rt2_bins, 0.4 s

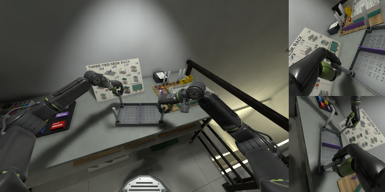R 456 -112 146, 3 3 -100, 46 89 4, 8, tips 14 34 123, 24 56 125, 6 58 125, -10 43 56, -22 42 51. L 608 175 144, 7 -4 -100, -80 60 -8, 8, tips 15 -35 123, 24 -56 124, 7 -58 124, -10 -43 56, -22 -42 51. Base. Head 0 43. Camera 103 0 595, 73 0 -68, 0 -100 0

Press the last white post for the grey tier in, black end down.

0 129 128 137 128 129 128 255 128 129 127 128 128 128 128 127 128 128 128 128 128 128 128 129 128 138 128 128 128 255 129 126 127 127 129 127 128 130 127 128 128 128 128 128 128 128 128 128 128 128
